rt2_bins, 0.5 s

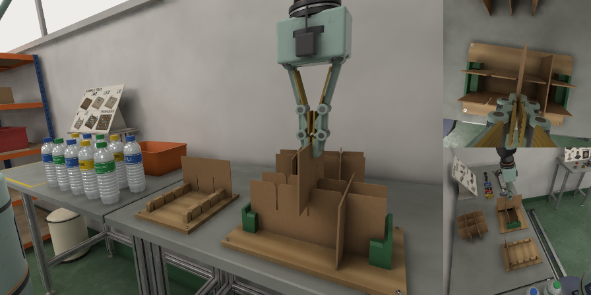R 463 -711 211, 0 0 -100, 1 -100 0, 2. Camera -53 -844 325, 80 56 -20, 56 -83 -7

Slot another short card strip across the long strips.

0 128 128 107 128 128 128 255
